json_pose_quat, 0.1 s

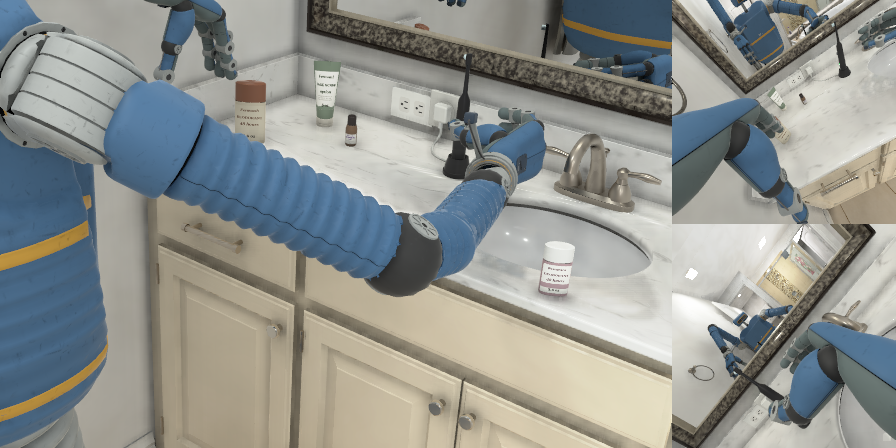R 999 -280 150, 53 84 -8, 85 -53 5, 80, tips 26 22 198, 37 127 200, 7 128 200, -22 128 194. L 698 196 198, 0 0 -100, -100 0 0, 154, tips 26 17 196, 37 -167 198, 7 -168 200, -22 -169 194. Camera -672 -1168 825, 73 53 -44, 61 -79 5
{"right": {"position": [0.999, -0.280, 0.150], "rotation": [0.311, -0.636, -0.371, -0.602], "gripper": 0.080, "thumb": [0.026, 0.022, 0.198], "index": [0.037, 0.127, 0.200], "middle": [0.007, 0.128, 0.200], "ring": [-0.022, 0.128, 0.194]}, "left": {"position": [0.698, 0.196, 0.198], "rotation": [0.000, 0.707, -0.707, -0.002], "gripper": 0.154, "thumb": [0.026, 0.017, 0.196], "index": [0.037, -0.167, 0.198], "middle": [0.007, -0.168, 0.200], "ring": [-0.022, -0.169, 0.194]}}

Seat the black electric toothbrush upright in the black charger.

{"done": true}
